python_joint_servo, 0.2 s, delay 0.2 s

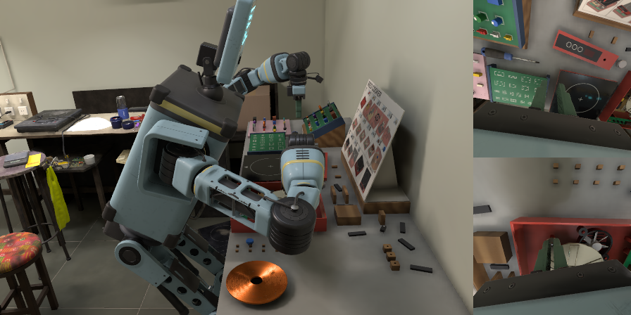R joints 103 37 -74 127 82 -103 163, 387 -128 52, 0 0 -100, -97 -25 0, 8. L joints 127 75 -74 117 103 -110 44, 409 383 195, 0 0 -100, -1 -100 0, 21. Torso joints 361. Base. Camera 324 -1150 673, -11 91 -39, 99 9 -7
right.servo_j([1.799, 0.638, -1.286, 2.222, 1.438, -1.795, 2.849])
right.gripper.move(0.008)
left.servo_j([2.223, 1.305, -1.286, 2.044, 1.799, -1.914, 0.776])
left.gripper.move(0.021)
torso.move(0.361)
base.move(0.000, 0.000, 0.000)

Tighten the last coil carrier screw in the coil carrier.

right.servo_j([1.793, 0.638, -1.285, 2.218, 1.431, -1.795, 2.899])
right.gripper.move(0.022)
left.servo_j([2.224, 1.303, -1.286, 2.042, 1.798, -1.914, 0.776])
